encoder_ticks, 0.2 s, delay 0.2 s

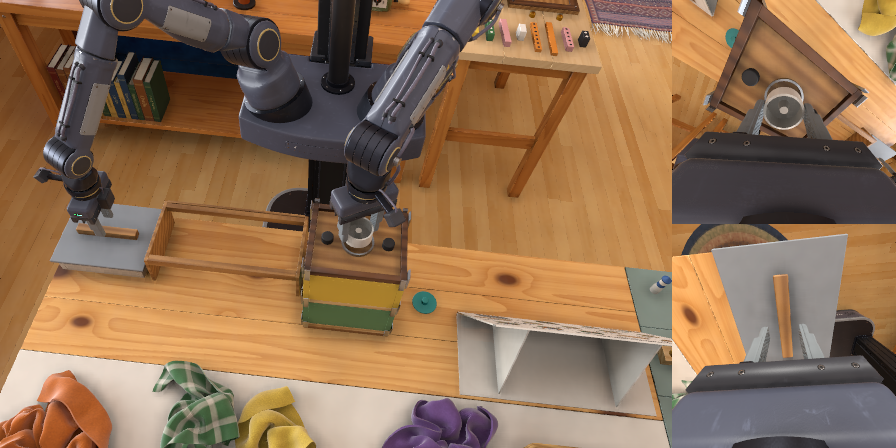R joints 29 41 -14 89 -11 39 59, 409 -493 99, 0 0 -100, -100 0 0, 42. L joints -24 37 -5 86 -18 65 59, 484 81 291, 0 0 -100, 50 -87 0, 55. Torso joints 568. Camera 1058 42 1122, -57 -1 -82, -9 99 6
2381,2511,1890,3065,1924,2489,2718,42,1778,2467,1996,3032,1848,2791,2714,55,568

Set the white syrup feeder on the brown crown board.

2381,2511,1890,3065,1924,2489,2718,42,1787,2489,1991,3039,1845,2759,2717,69,568
